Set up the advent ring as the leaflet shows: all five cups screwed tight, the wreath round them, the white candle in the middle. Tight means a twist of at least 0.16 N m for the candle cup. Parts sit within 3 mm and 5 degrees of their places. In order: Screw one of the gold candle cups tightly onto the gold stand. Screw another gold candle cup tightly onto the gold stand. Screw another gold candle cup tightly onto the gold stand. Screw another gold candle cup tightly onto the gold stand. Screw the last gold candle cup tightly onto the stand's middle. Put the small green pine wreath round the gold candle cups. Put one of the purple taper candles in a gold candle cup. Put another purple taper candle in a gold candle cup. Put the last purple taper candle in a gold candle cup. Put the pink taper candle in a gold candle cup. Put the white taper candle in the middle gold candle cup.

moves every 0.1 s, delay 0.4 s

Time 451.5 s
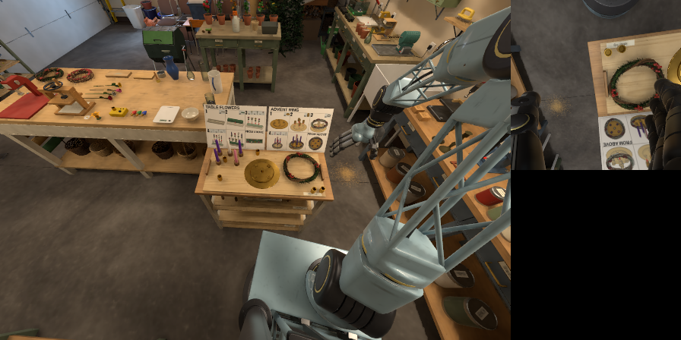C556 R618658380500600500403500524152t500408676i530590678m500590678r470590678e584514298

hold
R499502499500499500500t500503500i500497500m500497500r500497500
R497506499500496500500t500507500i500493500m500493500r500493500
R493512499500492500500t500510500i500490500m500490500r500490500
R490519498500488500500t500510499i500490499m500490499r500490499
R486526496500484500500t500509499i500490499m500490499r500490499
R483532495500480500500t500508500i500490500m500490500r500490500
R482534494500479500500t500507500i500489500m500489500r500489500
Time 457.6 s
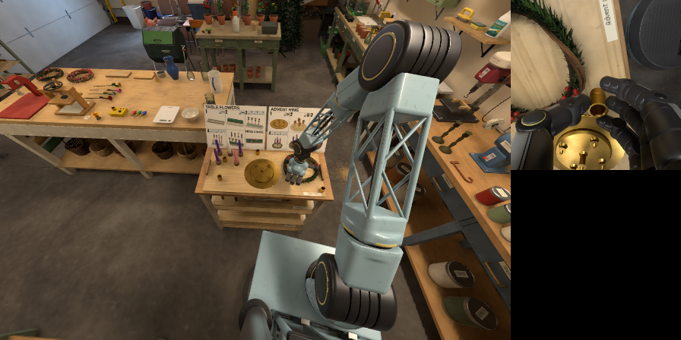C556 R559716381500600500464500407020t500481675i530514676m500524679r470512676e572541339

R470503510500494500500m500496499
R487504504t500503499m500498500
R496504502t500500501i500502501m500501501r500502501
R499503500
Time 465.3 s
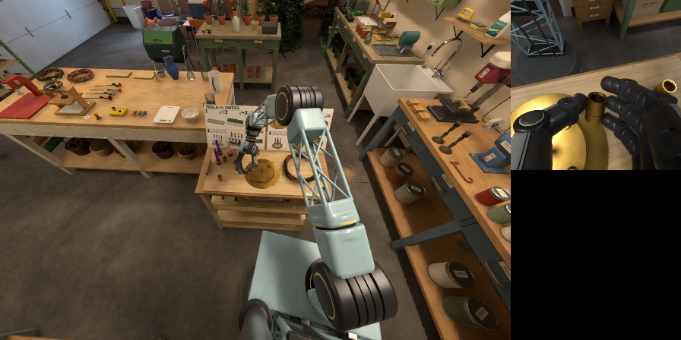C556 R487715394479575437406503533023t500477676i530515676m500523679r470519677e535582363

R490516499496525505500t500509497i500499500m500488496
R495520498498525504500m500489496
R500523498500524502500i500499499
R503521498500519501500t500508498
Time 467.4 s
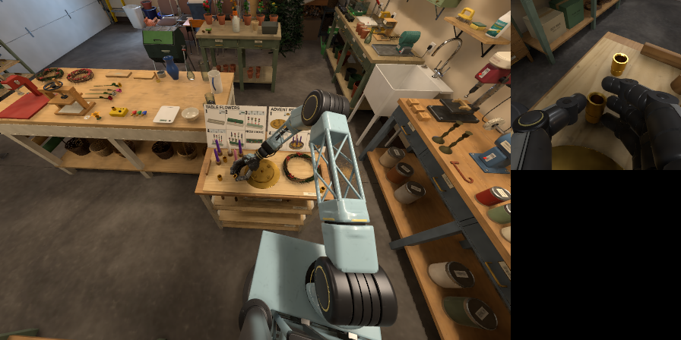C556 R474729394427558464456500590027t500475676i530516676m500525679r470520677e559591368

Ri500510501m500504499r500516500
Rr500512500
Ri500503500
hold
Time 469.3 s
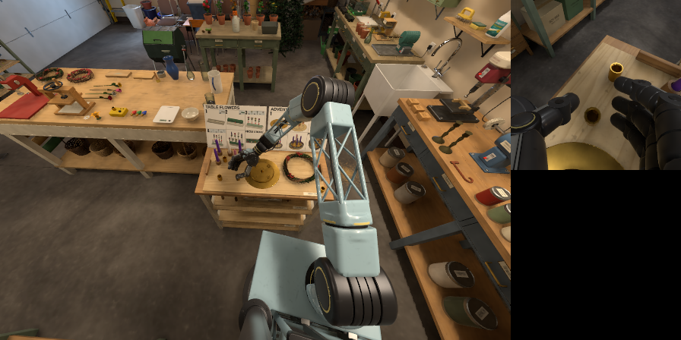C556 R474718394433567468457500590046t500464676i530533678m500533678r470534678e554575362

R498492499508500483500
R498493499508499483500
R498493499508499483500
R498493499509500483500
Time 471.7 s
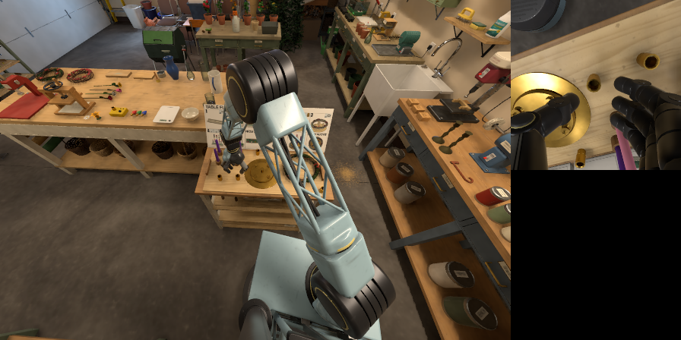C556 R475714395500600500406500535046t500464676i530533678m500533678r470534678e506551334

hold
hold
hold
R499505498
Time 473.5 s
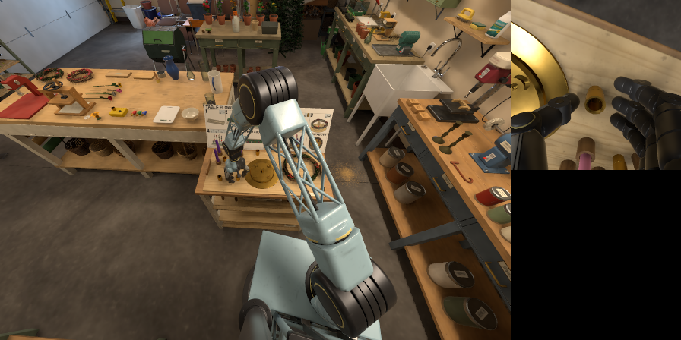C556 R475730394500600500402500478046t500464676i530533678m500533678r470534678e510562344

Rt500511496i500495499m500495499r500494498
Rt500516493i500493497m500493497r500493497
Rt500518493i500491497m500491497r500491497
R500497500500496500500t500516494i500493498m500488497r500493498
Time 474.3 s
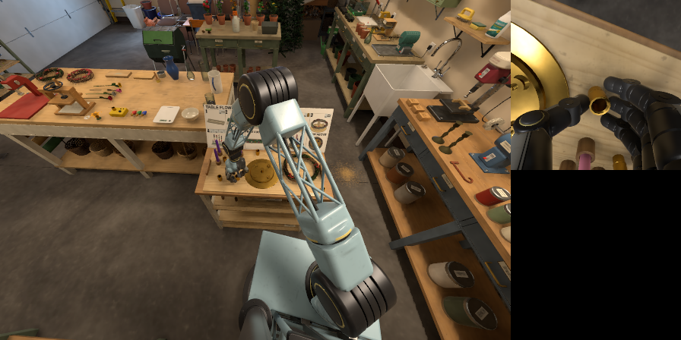C556 R475730394500600500402500478023t500480674i530519676m500526678r470519676e510562344

R543478503500454500500t500506498i500501501m500485496r500501501
R546480503500454500500t500504499i500503502m500487497r500503501
R545483503499454500500t500503500m500488497r500503501
R538489502499457500500t500502500i500503501m500489497r500504501e547494504
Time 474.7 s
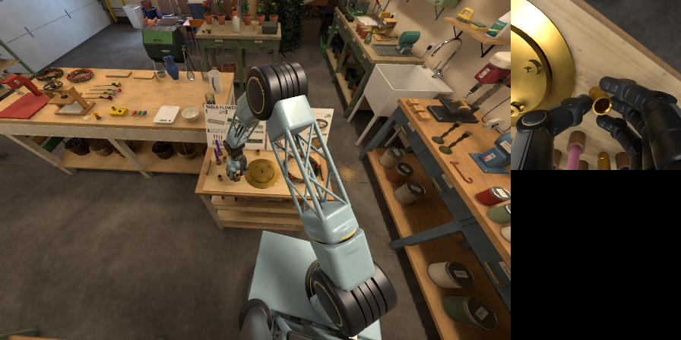C556 R478725394500600500414500450022t500483673i530513675m500528679r470512675e517558345

R525497501499466500500t500501500i500503501e531500504
R511503500500478500500i500503501m500492498r500503501e516504505
R503505500500490500500t500501499i500503501
hold
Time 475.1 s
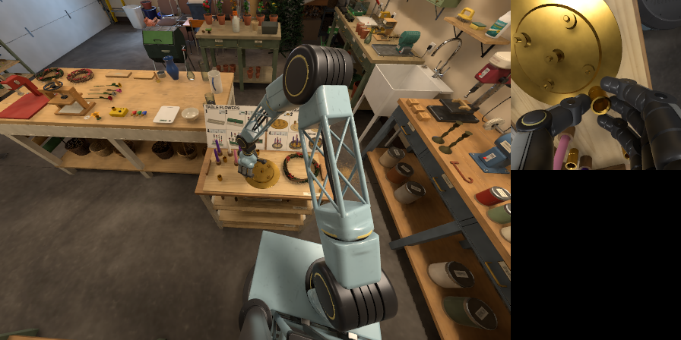C556 R496717395500600501464501407023t500481675i530515676m500527679r470514676e539551347

R500501499r500502500
Rt500504499m500493498r500501500
Rt500505499i500499500m500493498
Rt500506498m500492498r500499500
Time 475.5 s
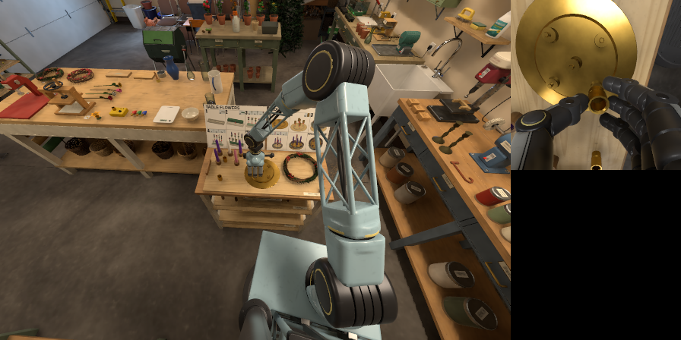C556 R503717395500600500498500400024t500479676i530518677m500525679r470517677e549552348

R500500500
R499502500t500506498r500498500
R499504500r500499500
R499506499t500505499
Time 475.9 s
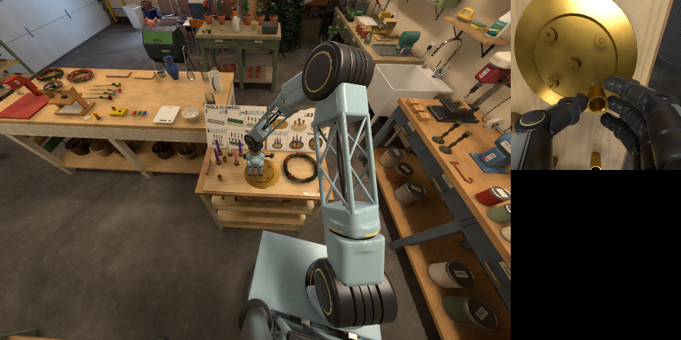C556 R503717395500600500498500400024t500478676i530519678m500524679r470519677e548552348

R500507499t500504499m500493498
R500506499r500501500
R500505500t500503499i500501500
R500504500m500494498
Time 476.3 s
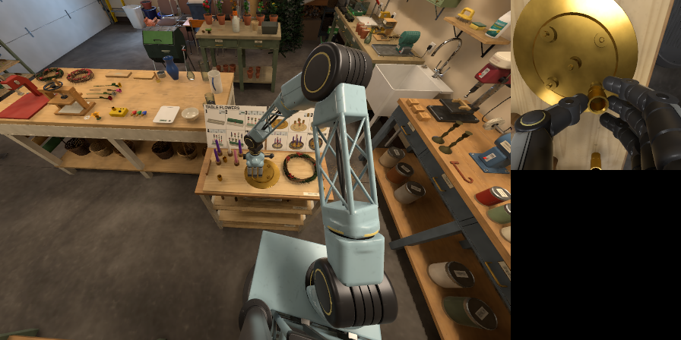C556 R502718395500600500498500400023t500478676i530518677m500525679r470517677e548553349

R501503500
Rt500505498
Rt500506498i500499500m500495499
Rt500507498r500499500
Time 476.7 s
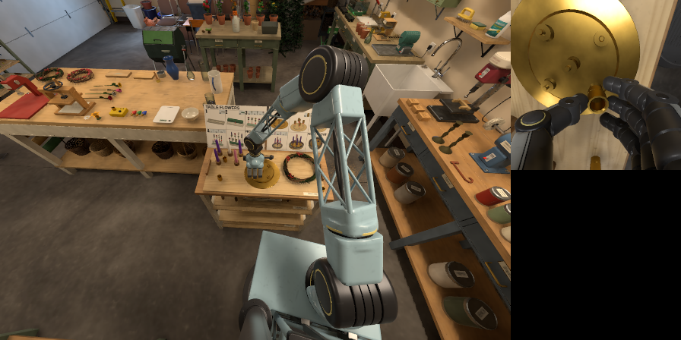C556 R502721395500600500498500400023t500478676i530518677m500525679r470518677e547554350

Rm500494499
R501501499500505500500t500507498
R501501499500517500500
R501501499500532500500
R501501498500546500500t500506498
R501501497500554500500m500495499r500501500
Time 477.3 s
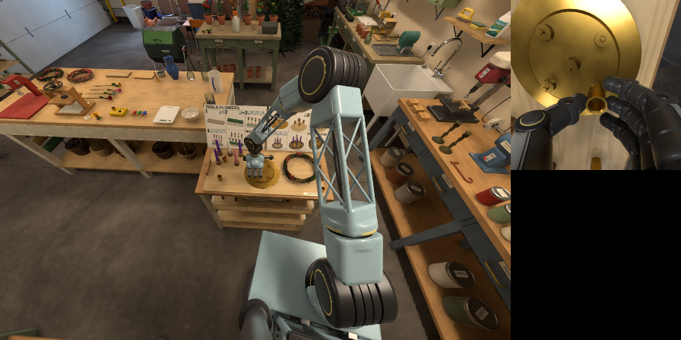C556 R502721395500600500498500400023t500477676i530518677m500523678r470517677e547555350

R501502497499558500500
R501502497499558500500t500506498e468497489
R501501497499558499500
R500501497500558499500t500507498r500499500
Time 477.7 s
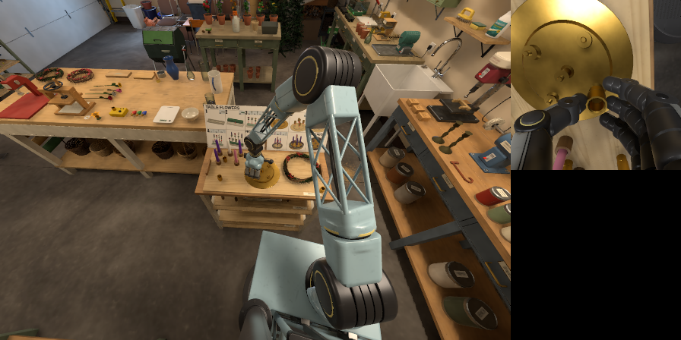C556 R502721395499600500458500409023t500477676i530518677m500523678r470517677e541553348

R500501498500558499500m500494498
R499501498500558500500
R499501498500558500500
R499500498500557500500t500506498
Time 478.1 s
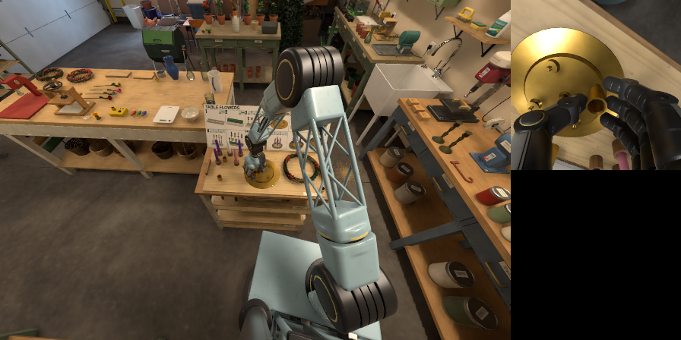C556 R503721395500600500405500469023t500477676i530518677m500523678r470518677e529551344

R499500498500557500500
R499500498500558500500r500501500
R499500499500558500500e468506487
R499500499500558500500
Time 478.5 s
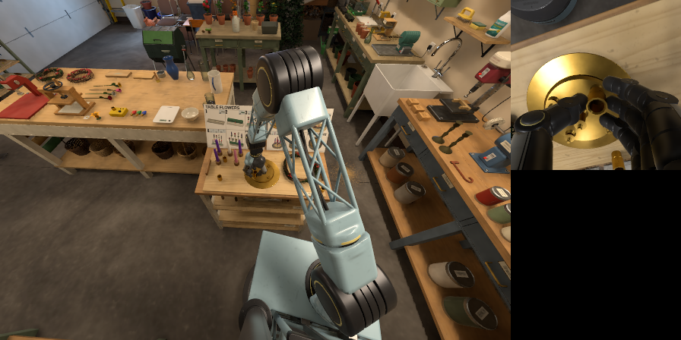C556 R503721395500600500408500540023t500477676i530518677m500523678r470517677e519551340

R499500500500558500500
R499501500500557500500
R499501500500555500500
R499500500500554500500r500499500
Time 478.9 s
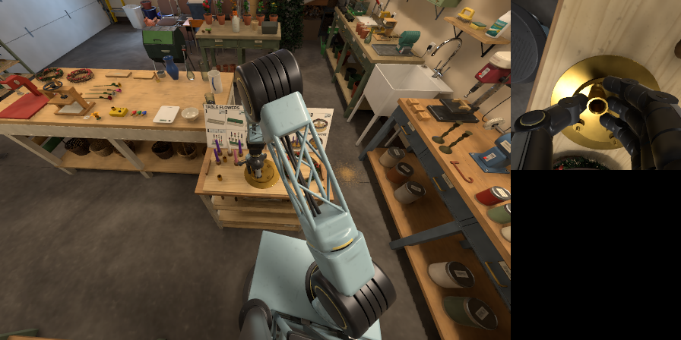C556 R503721394500600500477500597023t500478676i530518677m500524678r470517677e507552336

R500500500500553500500e470513487
R500500500500552500500
R500501500500551499500
R501501500500550500500
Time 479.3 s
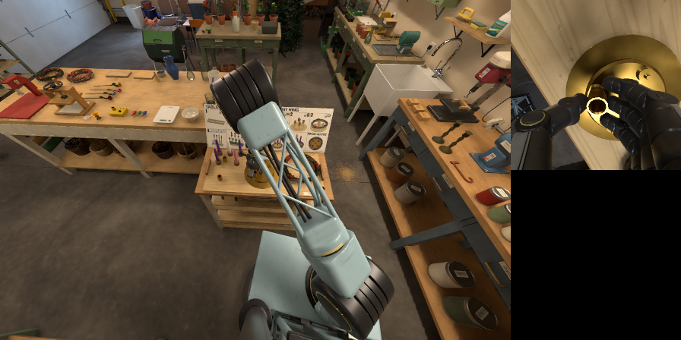C556 R503721394500600500556500583023t500478676i530518677m500524678r470518677e496556331

R501501500500549500500
R501500500500548500500e478516489
R501500500500547500500
R501501499500547500500e477519488
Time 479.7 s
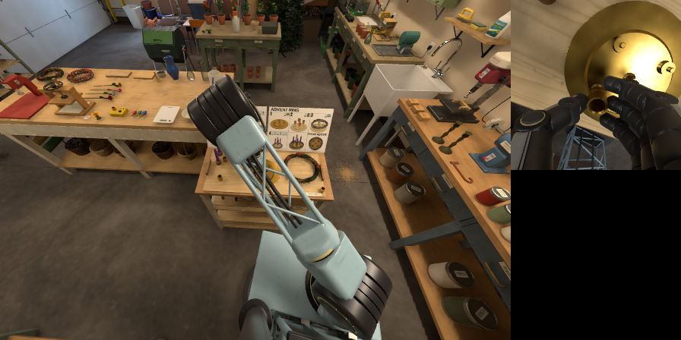C556 R503722394500600500595500531023t500478676i530518677m500524678r470517677e485561326

R501501499500547500500e465532482
R500501499500546500500e461538478
R500501499500545499500
R501501499500544500500e485519491
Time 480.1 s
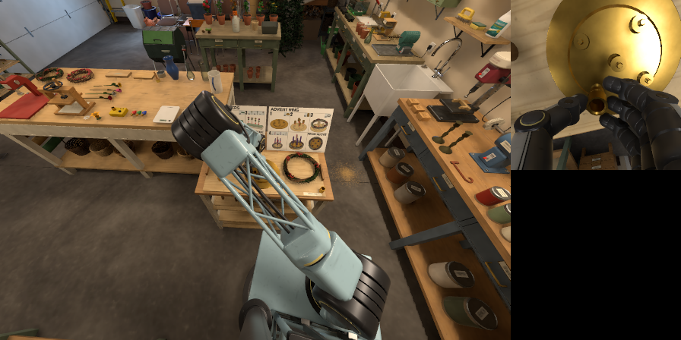C556 R502722395500600500589500454023t500478676i530518677m500524678r470517677e476567321

R501501499500543500500
R501501499500543500500e491513495
R501501499499531500500
R501501498499514500500
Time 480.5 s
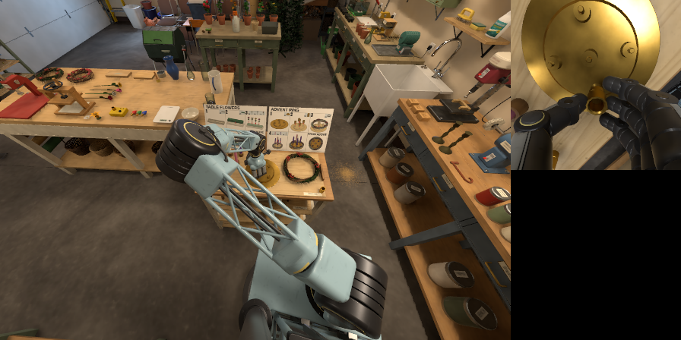C556 R503722395500600500541500409023t500477676i530518677m500523678r470517677e464579314

R500500498500503500500
hold
R500501498m500495499
R501500499t500503499m500498499
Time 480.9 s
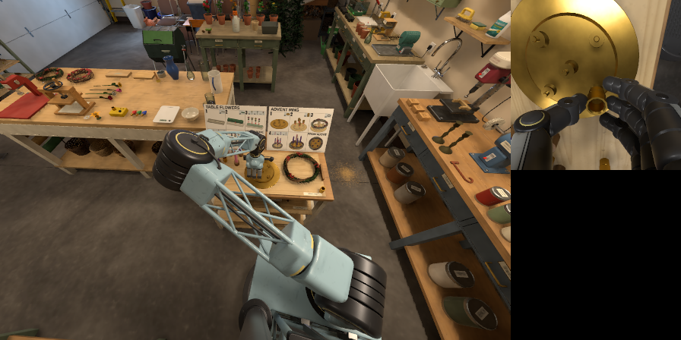C556 R503722395500600500485500401023t500477676i530518677m500523678r470517677e460584312

Rt500500499m500501500
R500498498t500499500i500501500r500501500
R500498498500498500500t500499500m500501500
R500498498500487500500i500502500m500501500r500502500
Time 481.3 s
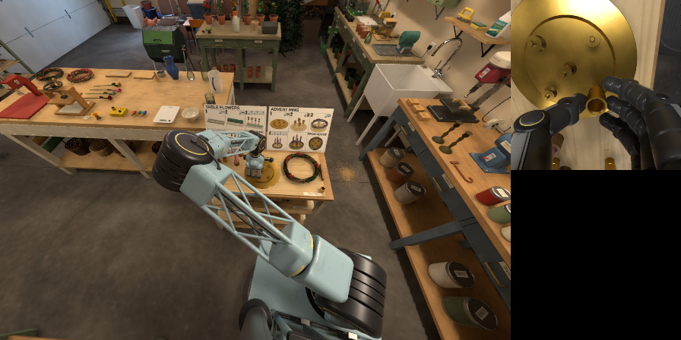C556 R503722395500600501482501402024t500477676i530518677m500523678r470517677e459584312

R501499499500471500500t500499500i500503500m500502500r500503500e505493503
R500499500500460500500t500495499i500507500m500506500r500508500
R500499500500457500500t500492499i500510501m500508500r500511501e509489506
R500499500500456500500t500492499i500509501m500506500
R501500500500456500500t500496500m500502500r500506501e510489506
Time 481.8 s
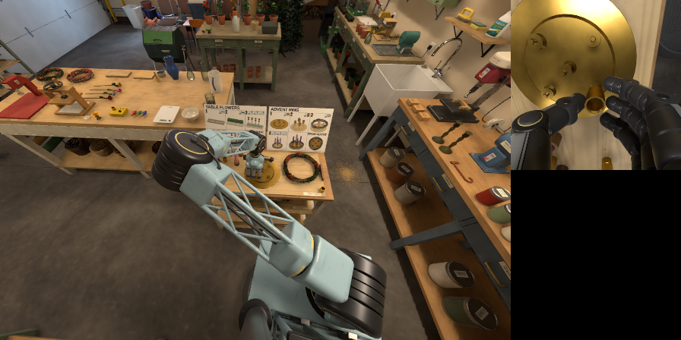C556 R503721395500600500489500401028t500474677i530519677m500525678r470518677e460583312

R500500500500456500500t500499500i500503500m500499500
R501500500500456500500t500501500e518482511
R500499500500455500500r500501500e526475515
R501499500500455500500
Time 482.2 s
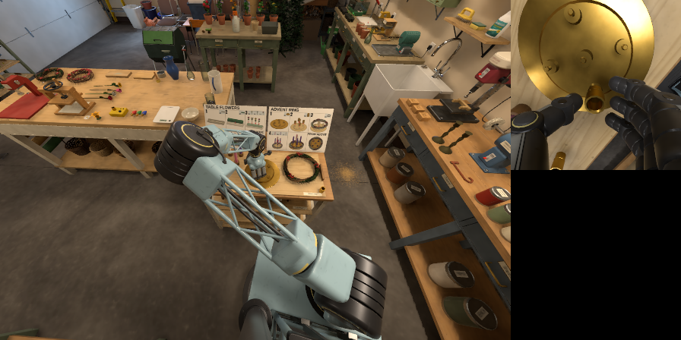C556 R503721394500600500540500408038t500469676i530526678m500531678r470526678e464578314

R500499500500454500500
R500499500500454500500
R501500500500454500500
R501500500500453500500e519488510
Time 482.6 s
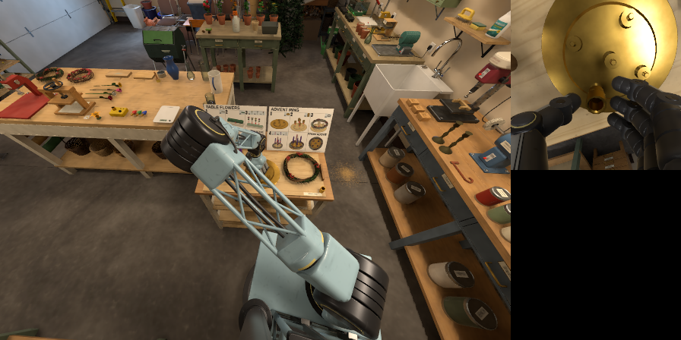C556 R503721395500600500587500450041t500466676i530530678m500531678r470530678e471571319

R500500500500452500500
R499499500500451500500
R501499500500450500500e523488511
R501499500499449500500
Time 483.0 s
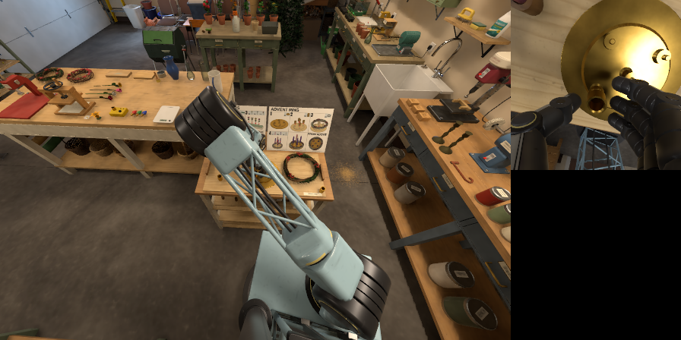C556 R503721395500600500597500523041t500467676i530530678m500531678r470530678e480564323

R500500499499448500500
R500500499500447500500
R501499499500446501500e527490511
R501499500500445501500
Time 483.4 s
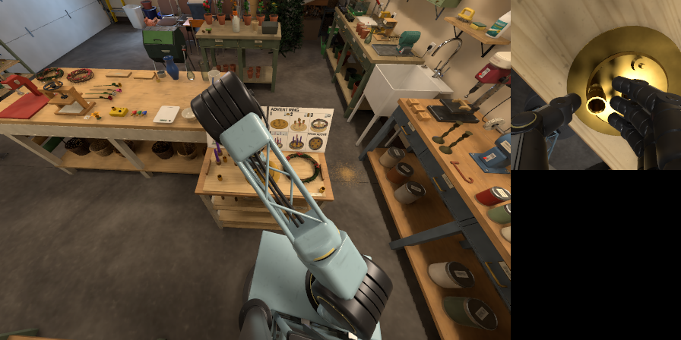C556 R503721395500600500566500575041t500467676i530530678m500531678r470530678e489558327

R500500500500445500500
R500500500500445500500
R500500500499445500500
R500499500499445500500
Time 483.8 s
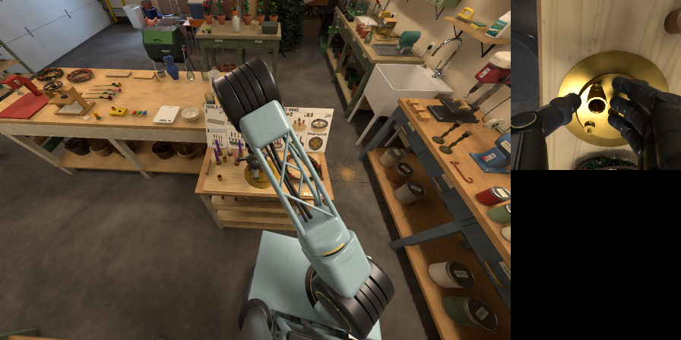C556 R503721394500600500485500599041t500467676i530530678m500531678r470530678e499554332

R500499500500446500500e523497510
R500499500500446500500
R500500500500446500500
R500500500500445501500
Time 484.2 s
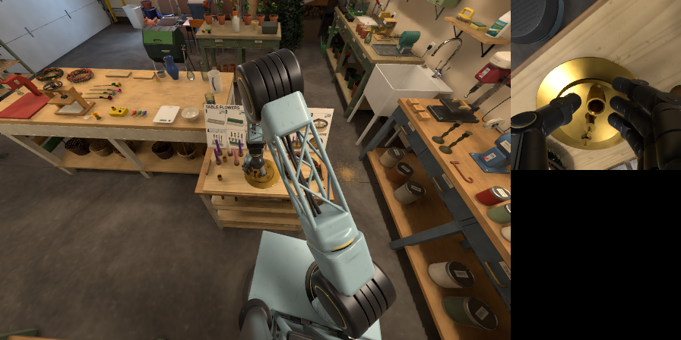C556 R503721395500600500418500558041t500467676i530530678m500531678r470530678e511552337

R501500500500445501500
R501499500500446500500e524501509
R500500499500446500500
R499500500500445500500
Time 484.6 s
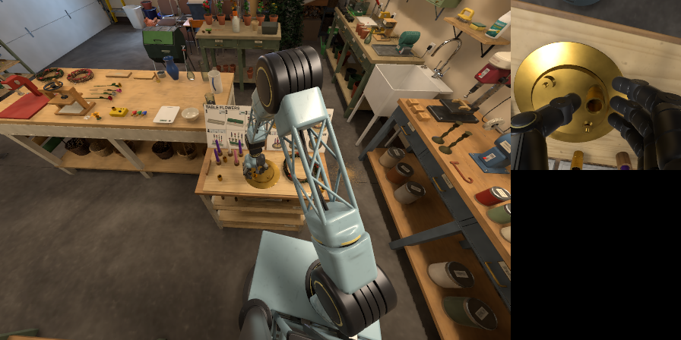C556 R503721395501600500400501492041t500467676i530530678m500531678r470530678e521551341

R501500500500445500500e527505509
R501500500500446500500
R499500499500454500500
R500500500500474501500
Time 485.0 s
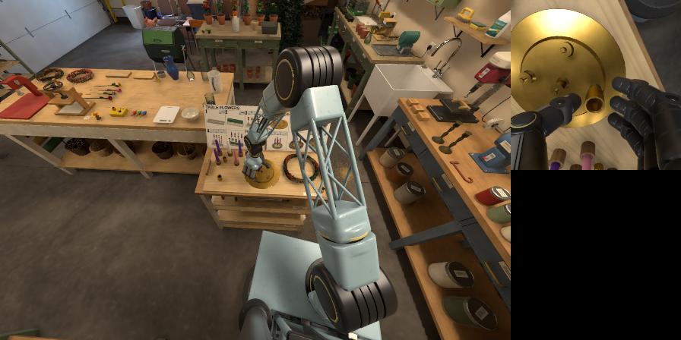C556 R502721395500600500444500417041t500467676i530530678m500531678r470530678e532551345

R500500500
R500500500500500500500
hold
hold
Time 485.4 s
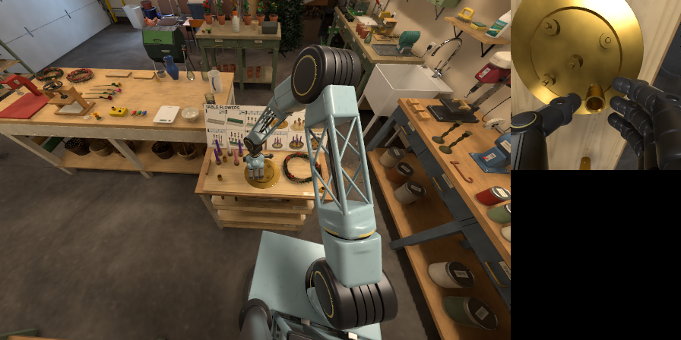C556 R502721395500600501517500401041t500467676i530530678m500531678r470530678e543553348

Rt500503500i500497500m500497500r500497500
Rt500506500i500493500m500493500r500493500
Rt500509500i500490500m500490500r500490500
Rt500511500i500494500m500490500r500494500
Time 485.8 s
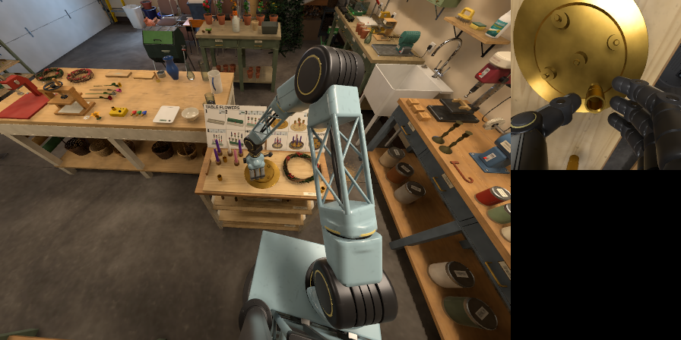C556 R502721395500600500524500403041t500467676i530530678m500531678r470530678e544554349

Rt500505500i500495500m500495500r500494500
Rt500502499i500499499m500498499r500499499
Rt500511495i500494498m500493497r500494498
Rt500520491i500490496m500488495r500491496
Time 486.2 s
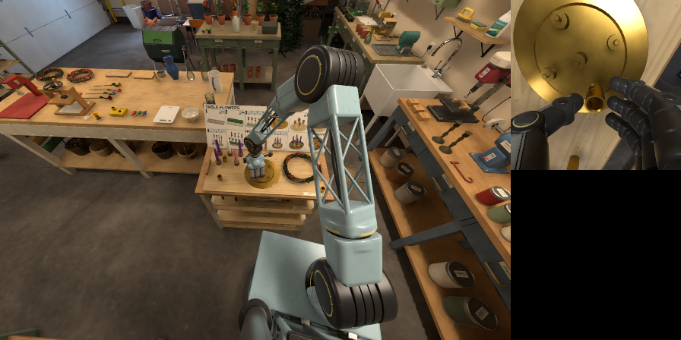C556 R502721395500600500524500403033t500470676i530526678m500527678r470526678e544554349

R500500499500506500500t500524490i500489496m500486495r500489496
R501499499500521500500m500485495e488497496
R502499498500537500500t500523491i500495499m500483495r500495499
R502499497500548500500t500521492
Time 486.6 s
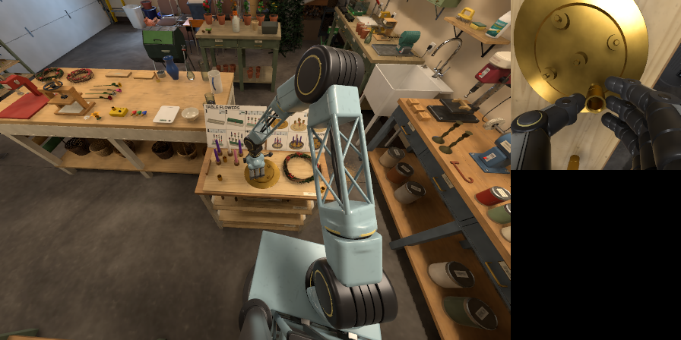C556 R502721395500600500523500403026t500474676i530521678m500523679r470520678e544553349

R502499497500554500500t500520492i500499500m500483495r500499500e473494490
R502500496500556500500t500519493i500501501m500484495r500501501
R501500496500556500500t500517493i500502501m500485495r500502501
R501500496499556500500t500516494i500503501e471497488
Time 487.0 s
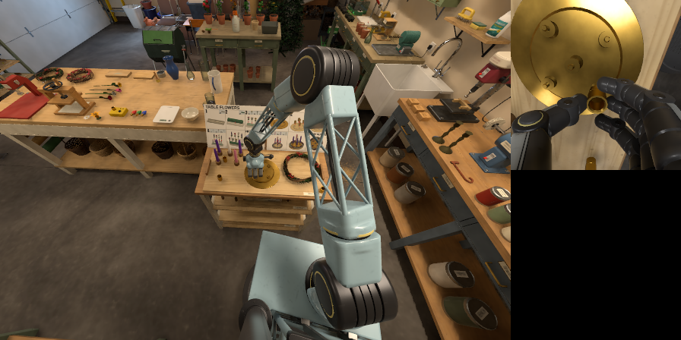C556 R502721395500600500496500400023t500477675i530509674m500523678r470509674e540553348

R501500496499556500500t500515495m500486496r500502501e470498488
R500500495500556499500t500514495r500502501e470499488
R500500496500556499500t500513495e471500488
R499500496500556500500i500501500e471501488
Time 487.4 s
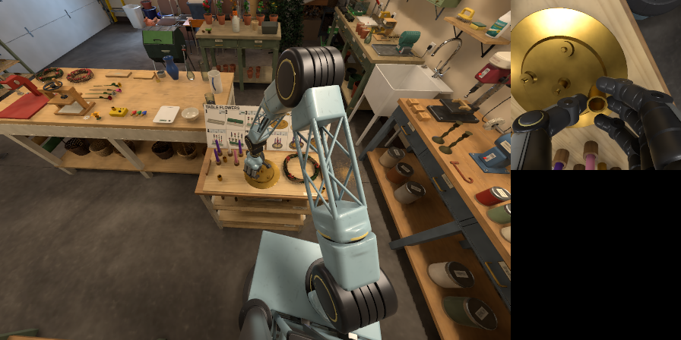C556 R503721395500600501427500432023t500477675i530509674m500524678r470509674e530551344

R499500496500556500500t500514495i500500501m500484495
R499500497499556500500
R498500497499556500500t500513495
R498500497500556499500t500512496
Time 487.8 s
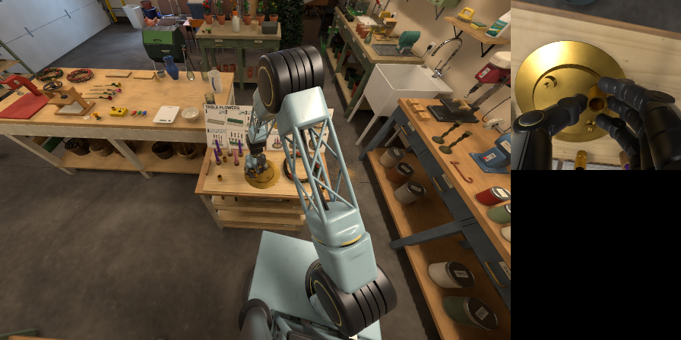C556 R503721395500600500400500495023t500478675i530511675m500524679r470511675e519551340

R498500498500556499500e467508485
R498500498500556500500t500511496m500485495
R498500499500555500500i500501500m500485496
R498500499500554500500t500510497e469511487
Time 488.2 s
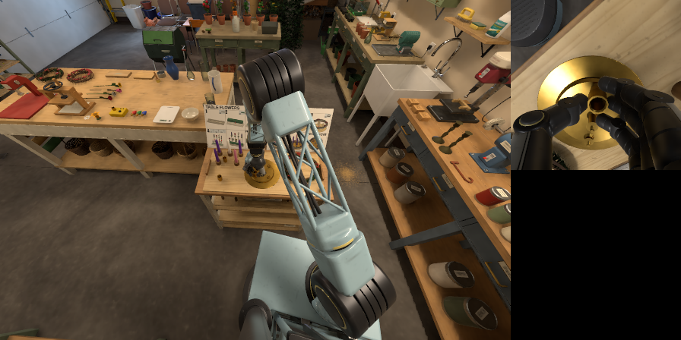C556 R504721395499600500434500575023t500478675i530512676m500524679r470511675e509552336

R498500500500553500500r500501501
R498500500500552500500t500509497
R499500500500551500500
R499500500500550500500e474515487
